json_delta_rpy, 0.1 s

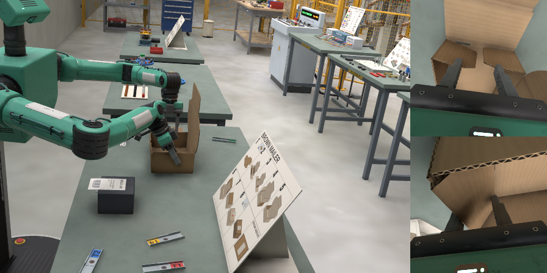R 666 -35 54, 49 9 -87, -18 98 0, 44. L 607 179 86, 4 -18 -98, 98 19 1, 57. Base. Camera 782 -1588 760, -1 93 -36, 100 4 8

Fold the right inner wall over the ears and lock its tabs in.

{"right": {"position": {"x": 0.3, "y": -2.8, "z": -3.3}, "grip": 0.31}}
